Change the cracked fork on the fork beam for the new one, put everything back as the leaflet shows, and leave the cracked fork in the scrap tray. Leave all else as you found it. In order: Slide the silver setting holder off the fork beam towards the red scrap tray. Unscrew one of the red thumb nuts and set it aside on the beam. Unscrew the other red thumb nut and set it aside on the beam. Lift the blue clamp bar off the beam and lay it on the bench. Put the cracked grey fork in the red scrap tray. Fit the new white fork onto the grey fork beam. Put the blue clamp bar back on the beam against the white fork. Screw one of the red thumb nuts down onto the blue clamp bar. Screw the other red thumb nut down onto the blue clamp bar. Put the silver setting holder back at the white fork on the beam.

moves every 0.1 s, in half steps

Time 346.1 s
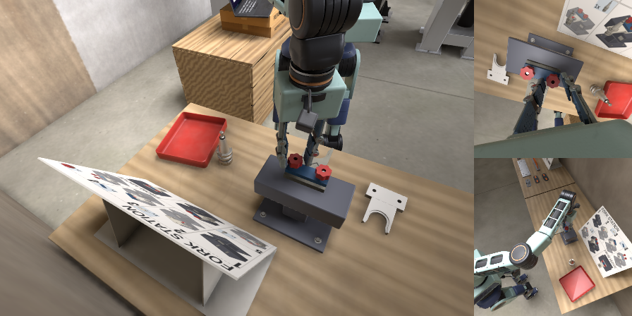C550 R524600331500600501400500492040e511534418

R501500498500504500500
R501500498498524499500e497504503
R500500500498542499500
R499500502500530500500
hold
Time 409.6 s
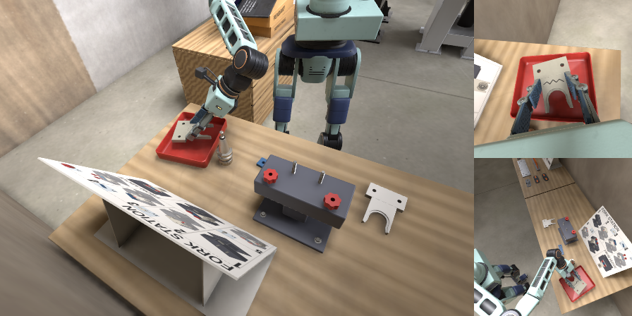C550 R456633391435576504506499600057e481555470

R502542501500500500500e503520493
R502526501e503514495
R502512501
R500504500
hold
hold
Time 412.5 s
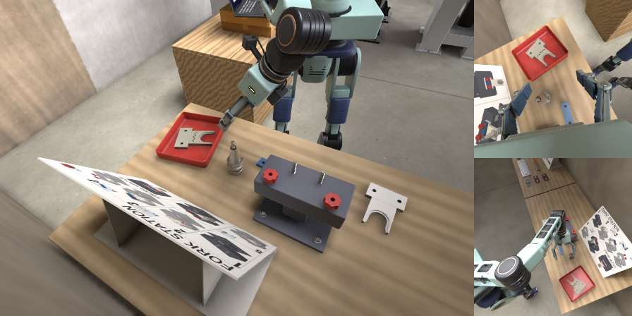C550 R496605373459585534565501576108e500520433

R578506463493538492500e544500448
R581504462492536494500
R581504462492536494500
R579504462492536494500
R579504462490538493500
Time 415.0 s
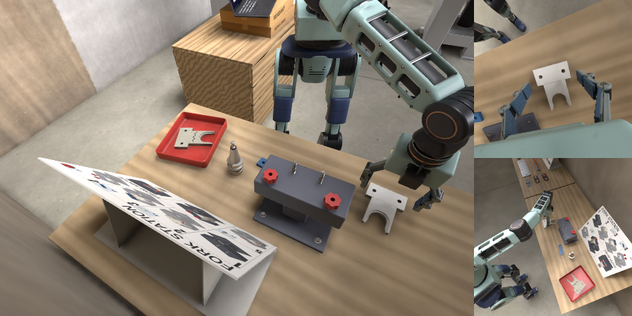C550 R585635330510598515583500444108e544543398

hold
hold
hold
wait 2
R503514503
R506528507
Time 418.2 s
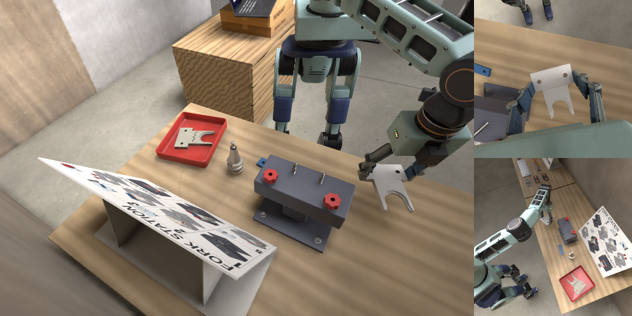C550 R577619334500598518600500499089e540534400

R483478508500464500500
R482476505502462501500
R481476507502462501500
R481478507500464500500
R481478507500464500500
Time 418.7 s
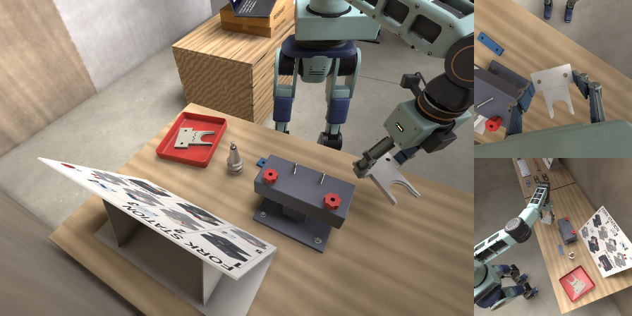C550 R573614336495598517595500530089e537530402

R484476506500464500500
R484476506500464500500
R481478507500462500500
R481476507500462500500
R481478507500464500500e482490510
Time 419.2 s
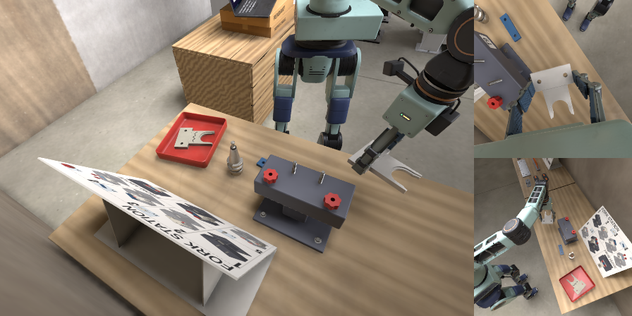C550 R568607337489598514577499564089e534525404

R481478507502464501500
R482478505502462501500
R481478502500462500500
R479480502500464500500
R478482501500464500500
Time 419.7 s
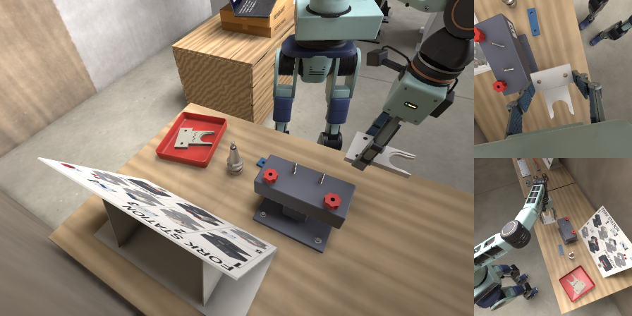C550 R562601338485598510550499587089e529522408

R478484499500462500500
R478486496500462500500
R475488493500464500500
R475488493500464500500
R475488493500462500500
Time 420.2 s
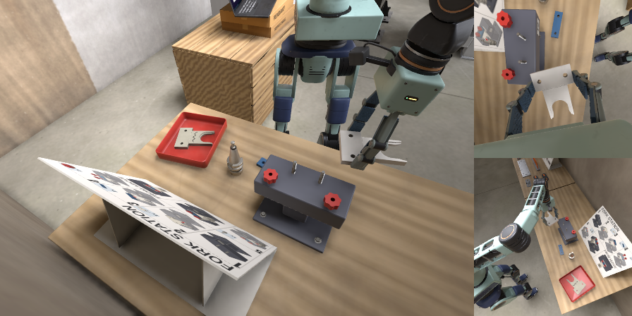C550 R556598337483599504516499599089e525520411

R473488492500462500500e479502512
R473488492500464500500
R475488493500464500500
R475488493499464502500
R475488493499464502500
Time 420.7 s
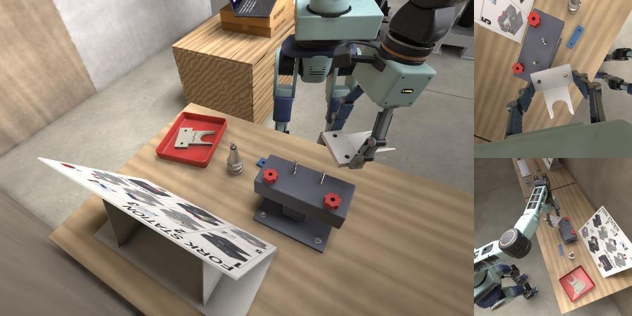C550 R549595335483598497481499598089e520519415

R476488491500462500500
R473488492500462500500
R473488492500462500500
R475488493500464500500
R476488491500464500500
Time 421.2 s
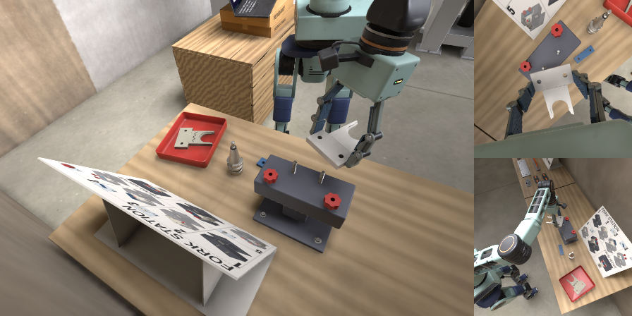C550 R542592333485599491448500585089e515518419

R475490493500464500500e481508513
R475490493500462500500e481510513
R475492493500462500500e483506512
R475496493500464500500e484508510
R475508493500464500500
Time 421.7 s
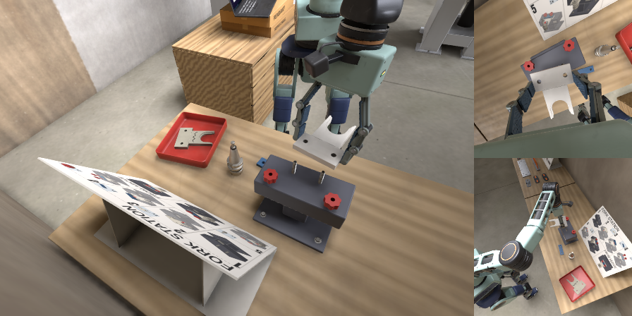C550 R535590331490599487421500561089e510520422

R475520493499466502500
R483532494500478500500
R493540497500488500500
R496526498
R500508500
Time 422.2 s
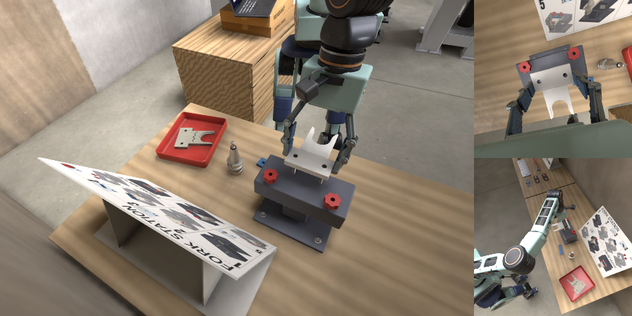C550 R532598329492599486413500549089e507525423

hold
hold
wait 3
R502504501503498499500
R502510501
R500514500
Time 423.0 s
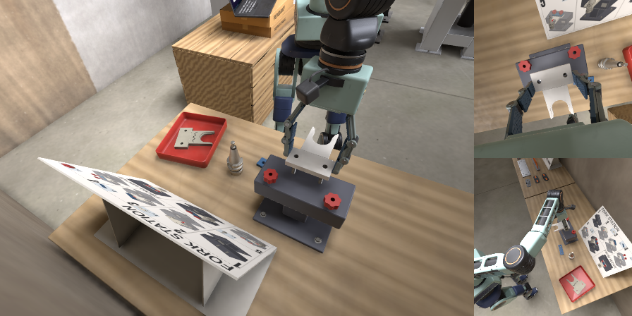C550 R532599330492599487412500548089e508526422

R500514500
hold
hold
hold
R499518502
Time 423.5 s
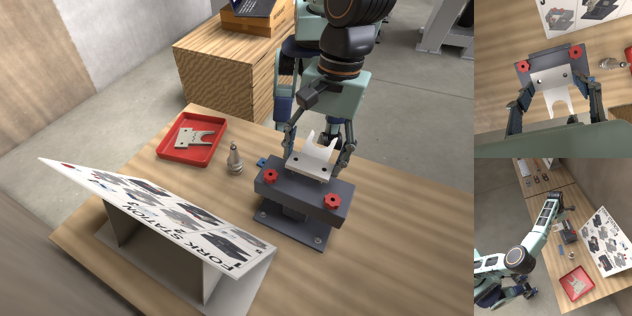C550 R532600330492599486412500548089e507527422

R500538500
R500544500
R500534500
R500520500
hold
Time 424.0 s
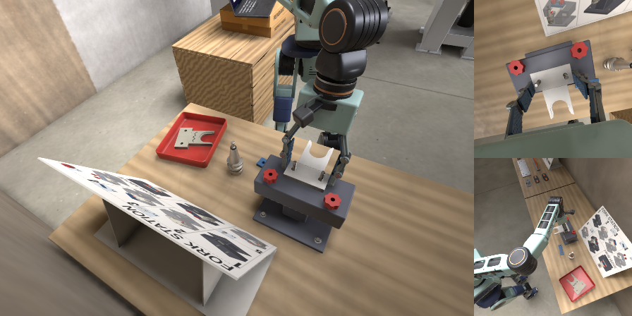C550 R532609330492599486412500548089e507530422

hold
R500500500501500498514
hold
hold
hold
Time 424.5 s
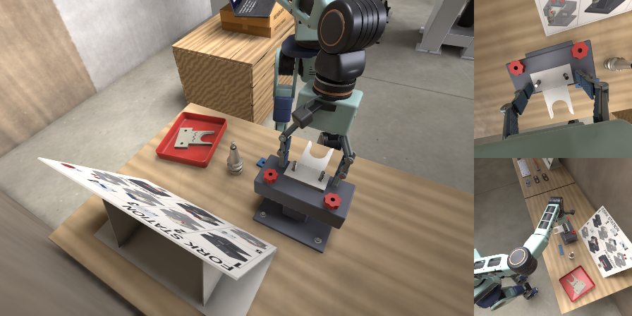C550 R532609330493599487412500548103e507531422

hold
hold
R500480500e499496502
R499458506499500502503e497484507
R493440525497500503500
R486434549494502504500
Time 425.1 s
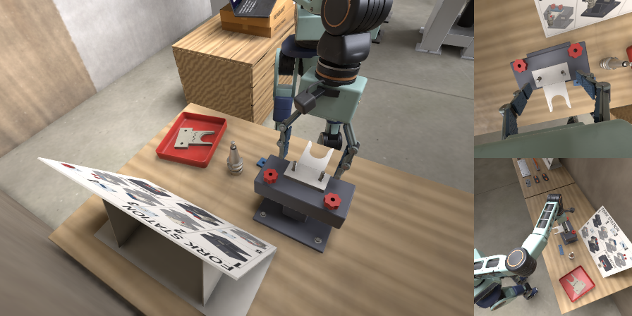C550 R532602332492599485412500548106e505527425

R477450575490504507500
R472472595487504509500
R469486605485504509500e445466609
R469492605485506509500e451474612
R467512597482506511500e462482606
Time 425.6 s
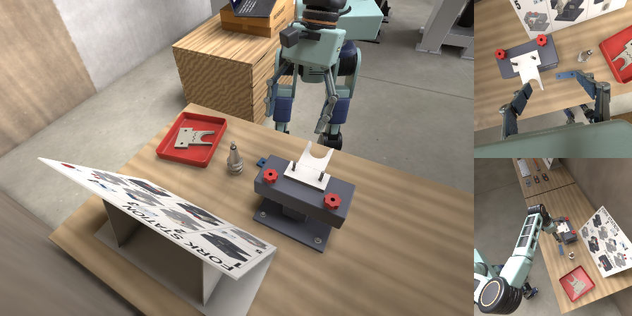C550 R524593356483595473415500552106e492515451

R466536583480508515500e469494591
R471566553480508515500e476518553
R478590519479508512500e482540510
R485602489482506511500e488560474
R493602472484504510500e492574455
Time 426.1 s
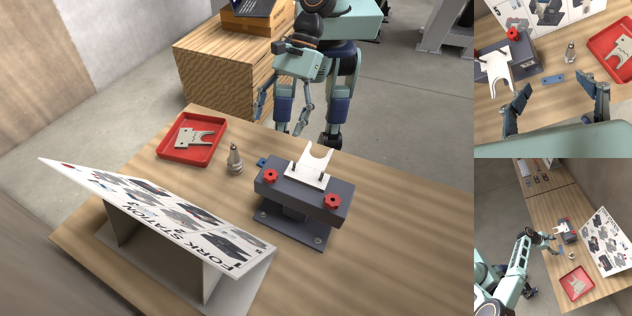C550 R517612367469584456418500558106e486522462

R494598466487504509500e497582450
R494594466487506509500e499584453
R495574473490504508500e503566464
R496552480492502507500e505550474
R496526489
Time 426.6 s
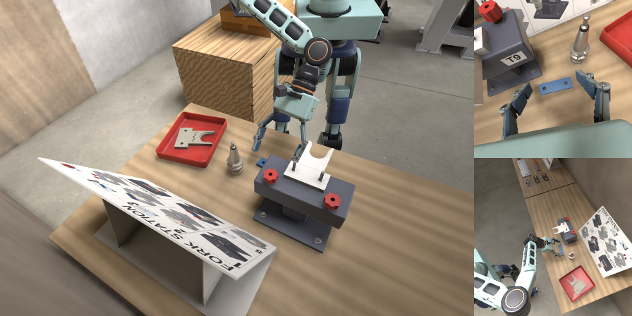C550 R516634360460576449421500561106e486541451

hold
hold
hold
hold
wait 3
R500512500
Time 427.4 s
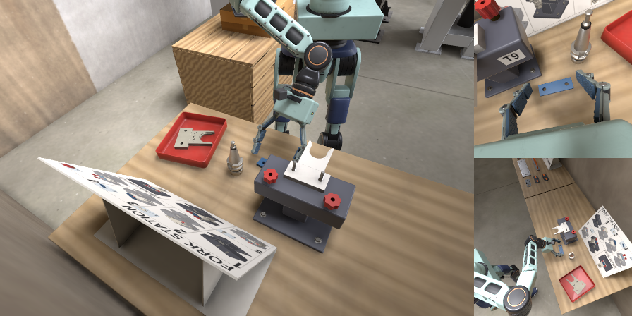C550 R516635359460576449421499561106e486542450

R500524500
R498530499
R498528499
R500518500e500520500
Re498512504
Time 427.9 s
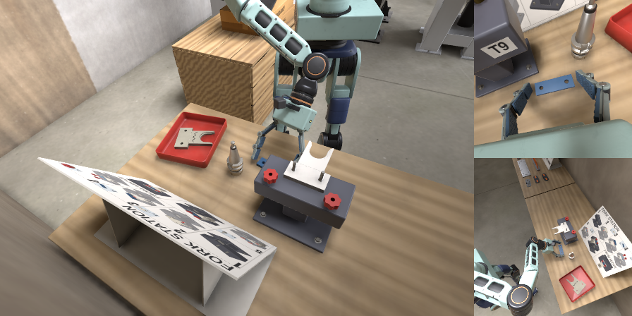C550 R516641359460576449421499561106e487547449

R500500500
R500500500498500499473
hold
hold
hold
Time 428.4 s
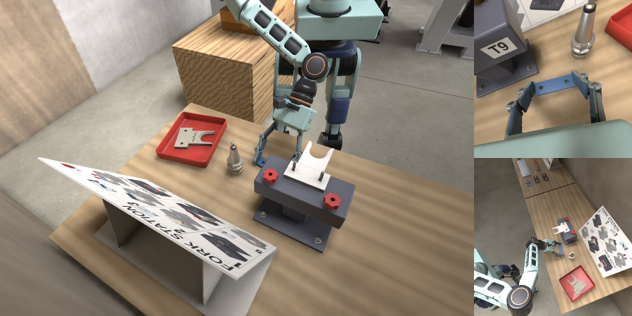C550 R516641359460576448421500561089e486547450

hold
hold
hold
hold
R502482501
R502462501
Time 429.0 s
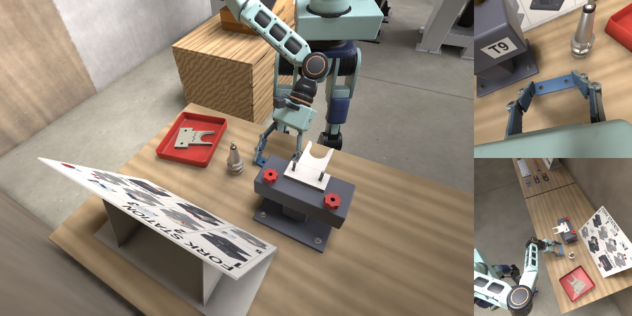C550 R516641359460576448421500561089e486546450

R500442500e498456508
R497430501500498500500e495450520
R492418503e497440525
R491408505500496500500e498434534
R491402505500494500500e502428538
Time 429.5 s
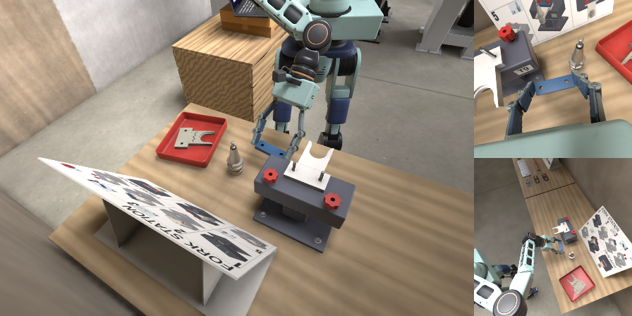C550 R515620360462576448419500559089e485532456

R491398500499494502500e507426538
R502402481499492502500e514436517
R517412457500492500500e519450491
R532432435500494500500e525468459
R543450421499494502500e529484436
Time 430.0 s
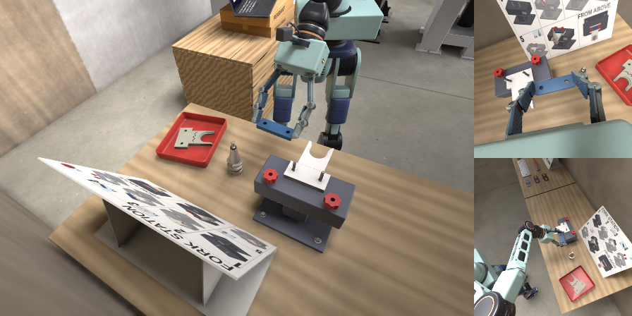C550 R517596352465576445416500554089e490516457

R548462414497494501500e533494427
R550470415497494501500e535500428
R547488421497494501500e534512430
R541510429498494499500e528522438
R524528456
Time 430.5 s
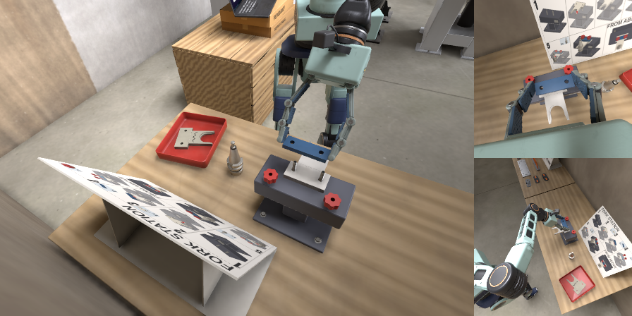C550 R529591332467576444413500550089e499518437

R508536484
R500526500
hold
hold
R500498500
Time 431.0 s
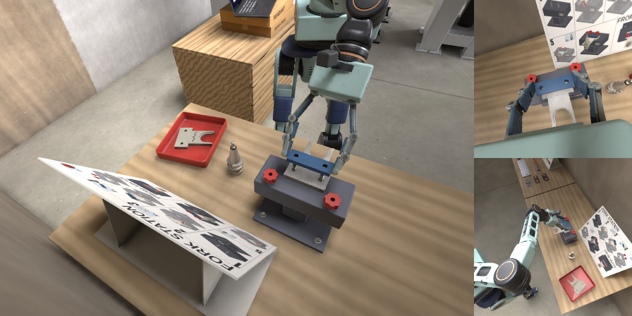C550 R531597328468576443413500549089e499521435

hold
hold
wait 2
R500504500
R499510497500498500500
R499514497
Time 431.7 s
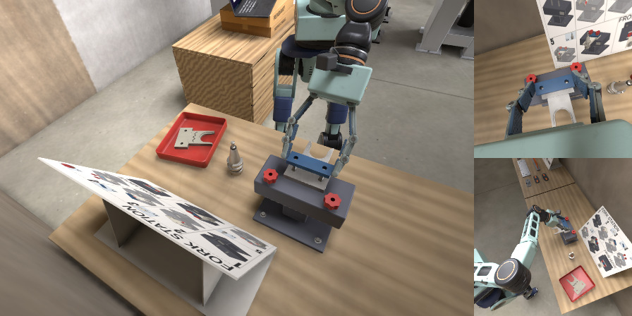C550 R531599327469576443412500548089e499521434

R500514500
hold
R500504500
hold
hold
R500512500e497514497
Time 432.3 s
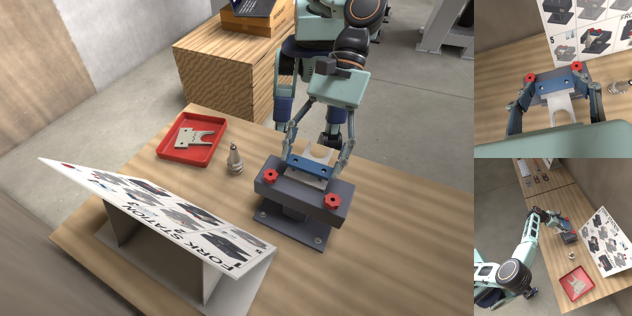C550 R531600327469576443412500548089e499522434

R500524500
R500528500
R500520500500500500500
R500512500
hold
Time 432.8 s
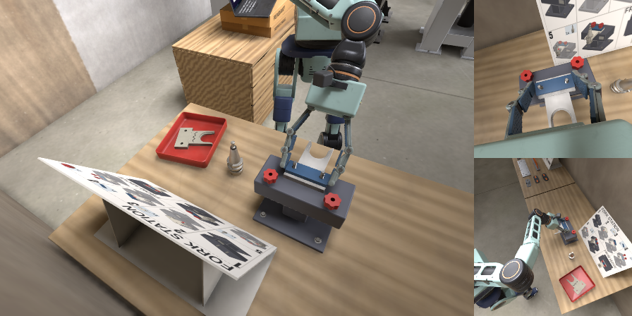C550 R531606327469576443412500548089e499526433

hold
R500502500500500500514
hold
hold
hold
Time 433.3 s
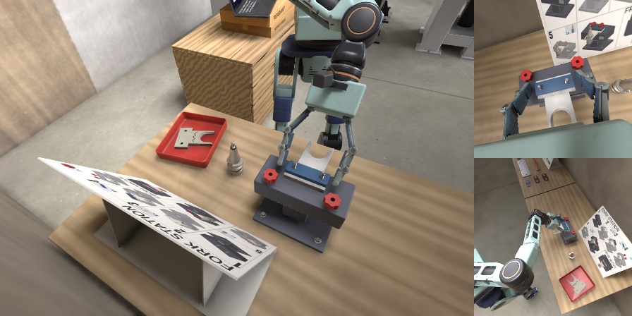C550 R531606327469576443412500548103e499526433

hold
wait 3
R500480500
R501458498503500499500e501482507
R504440491511500494500
R508438482520500489460
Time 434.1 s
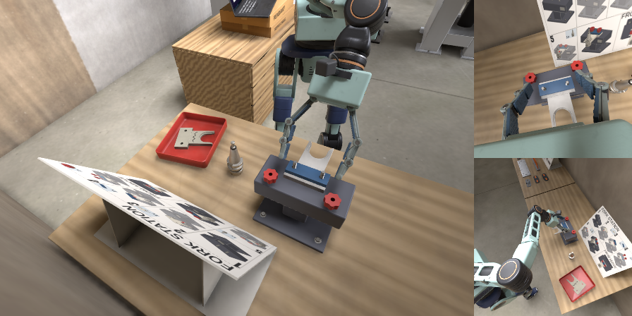C550 R531600327469577444412500548103e500522433

R514456474526500486460
R517484468532500484460e537508453
R515504467532500484460e543526440
R517514468532500484463e549534437
R517518468532500484500e560540433
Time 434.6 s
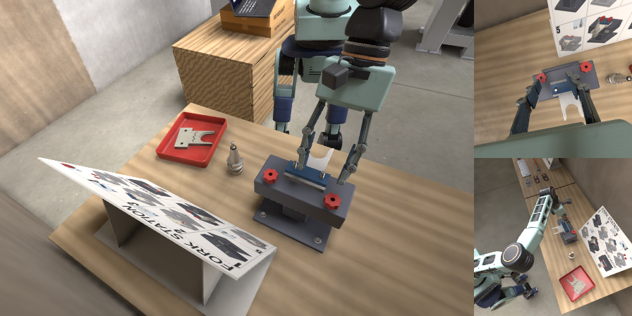C550 R535593320482593467412500548062e511524420

R517522468532500484500
R514522469529502485500
R513520473526502488500
R508514473520500489500
R506512478514500493500
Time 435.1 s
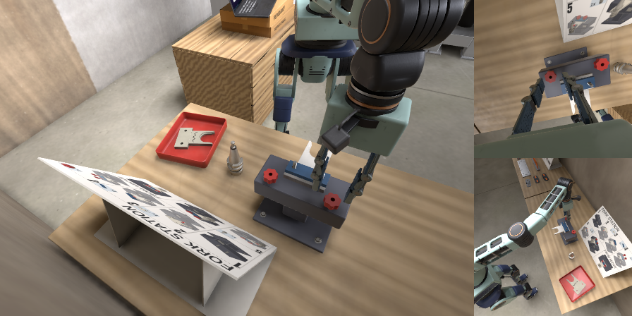C550 R540599311498600497412500547046e536534402

R504510491509502495500
hold
hold
R494498499
hold
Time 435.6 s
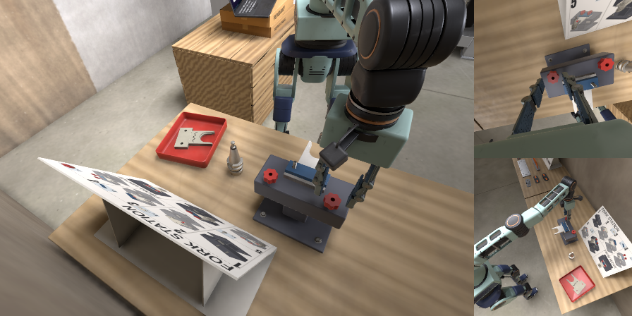C550 R540601310501600501412500548046e548537397

hold
hold
hold
hold
R500512500
R501524498
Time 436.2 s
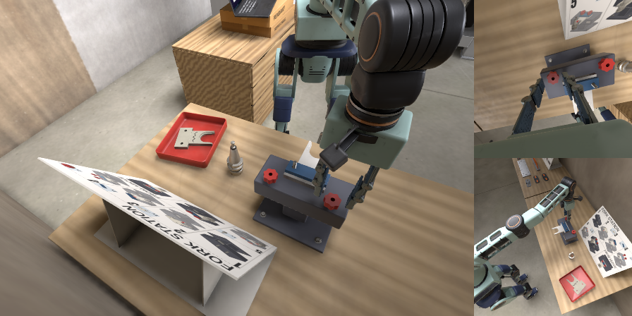C550 R540602310500600500412500548046e547537398

R500530500
R502526501
R500516500
hold
hold
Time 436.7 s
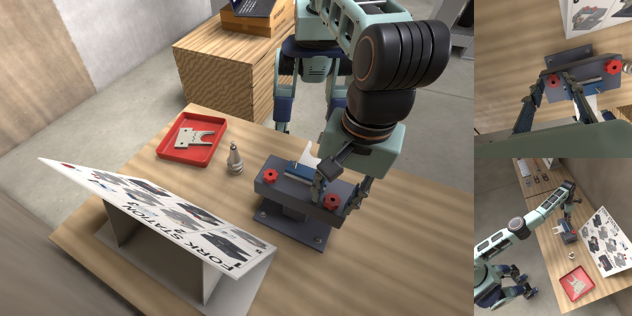C550 R540607310500600501412500548046e545540398

R500500500500500500475
hold
hold
hold
hold
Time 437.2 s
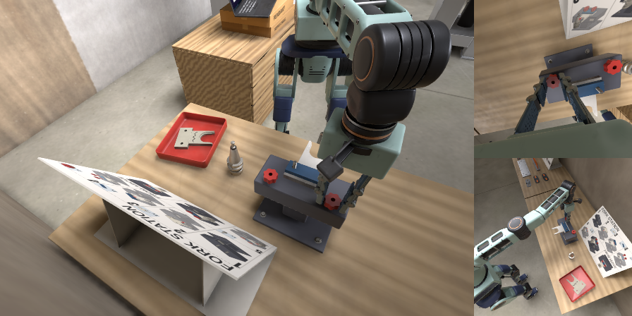C550 R540607310500600501412500548030e545540398

hold
hold
hold
R500484500
R499470502500498500500
R498460514500496500500
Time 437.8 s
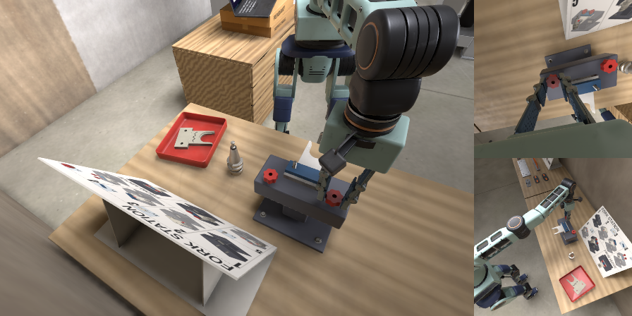C550 R540603311500600500412500547030e546538398

R493460530502494501500
R489456543500494500500
R489458557501492498500
R489470557501490498500
R491500538
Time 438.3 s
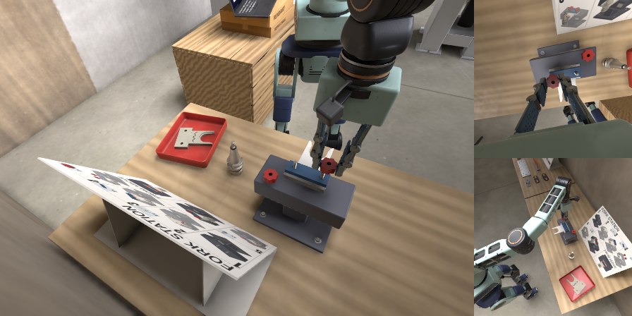C550 R538593323499600499409500541030e524529409

R497520516503496497500
R501516503503498499500
R502504501
hold
hold
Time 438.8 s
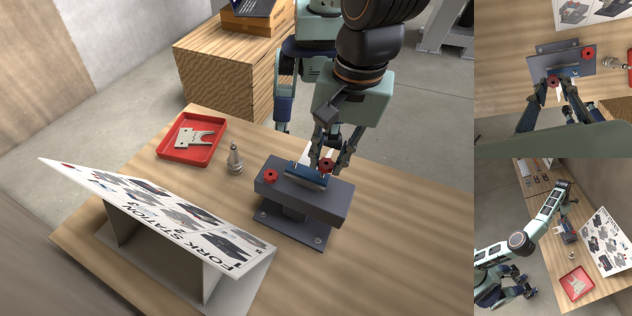C550 R538596324500600501408500540030e521530410

hold
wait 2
R500506500
R498510499
R498512499
R498514499
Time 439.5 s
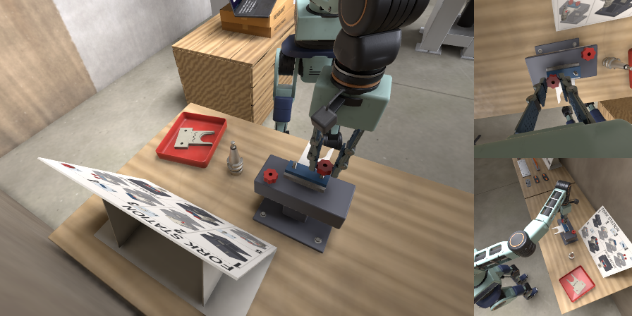C550 R537597324500600501408500540030e521531410

R500516500
R500518500
R500512500
hold
hold
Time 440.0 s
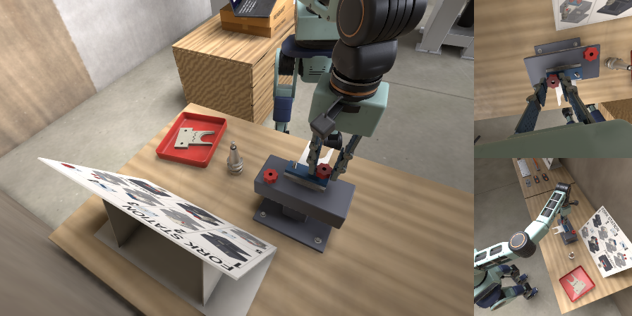C550 R538600324500600501408500540030e521532410

R498506499500544500500
R498506499500588500500
R498506499498602499500
R498506499498606499500
R499506497498606499500
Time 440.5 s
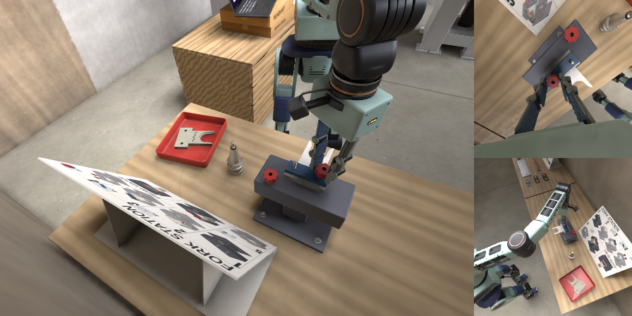C550 R537600324500600501456499590030e521530410

R499506497498604499500e498504499
R499506497498604499500
R499506497498606499500
R499506497498606499500
R499506497498606499500
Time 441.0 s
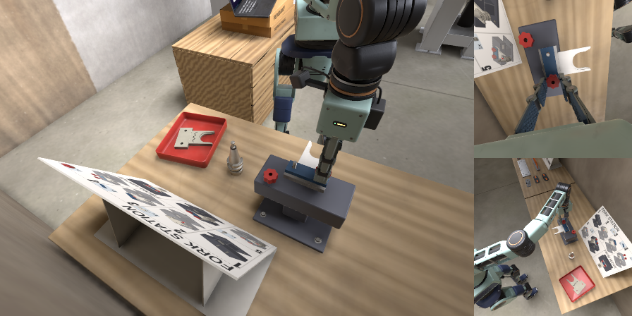C550 R537600324500600501549499587030e522529410

R499506497498606499500
R499506497497606501500
R500506496499606502500
R500506496500606500500
R498506495497606501500
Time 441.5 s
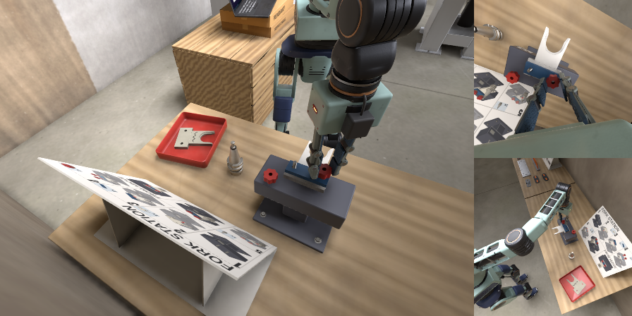C550 R538600324500600501600500507030e523527410

R497506497497606501500
R497506497498606499500e498498499
R497506497500606500500
R497506497500606500500
R497506497500606500500
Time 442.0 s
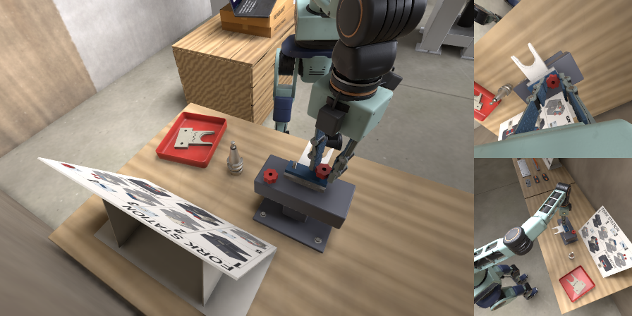C550 R538600324500600501562501421030e523525410

R497506497500606500500
R497506497499606502500
R497506497499604502500
R496506498498606499500
R496506498498606499500
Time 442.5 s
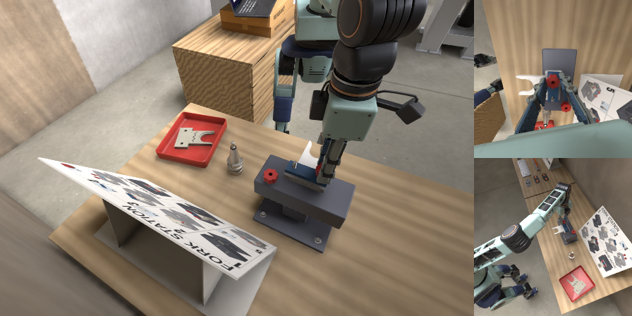C550 R538600324500600501469501405030e525521410

R496508498499606502500e502496501
R496508498499606502500
R496508498500598500510
R498508499500562500500
R498504499
